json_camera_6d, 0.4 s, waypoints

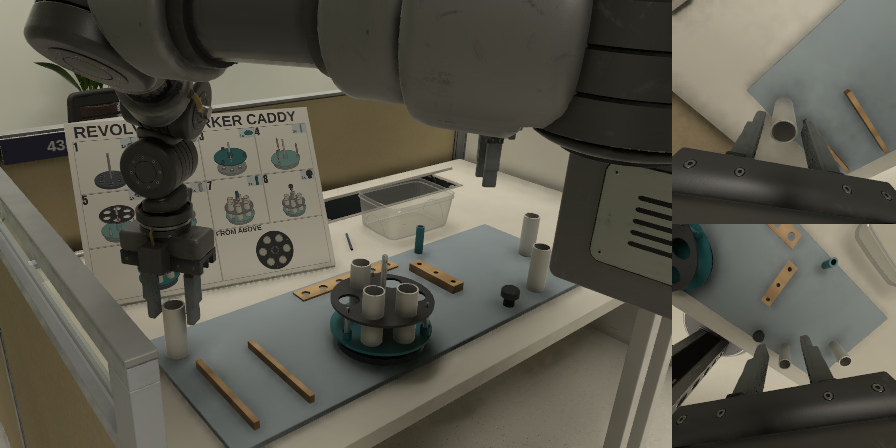R 243 -80 998, -2 92 39, 0 -39 92, 40. L -218 116 826, -3 92 40, 97 13 -22, 46. Base. Camera 1268, 3 -92 -39
{"right": {"position": [0.243, -0.080, 0.998], "rotation": [-1.000, -0.021, -0.009, 0.000, -0.389, 0.921], "gripper": 0.040}, "left": {"position": [-0.218, 0.116, 0.826], "rotation": [0.256, -0.380, 0.889, 0.966, 0.125, -0.224], "gripper": 0.046}, "base": [0.000, 0.000, 0.000]}

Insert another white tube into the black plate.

{"right": {"position": [0.244, -0.080, 0.999], "rotation": [-1.000, -0.021, -0.009, 0.000, -0.389, 0.921], "gripper": 0.040}, "left": {"position": [-0.218, 0.116, 0.827], "rotation": [0.265, -0.378, 0.887, 0.964, 0.130, -0.233], "gripper": 0.021}, "base": [0.000, 0.000, -0.001]}
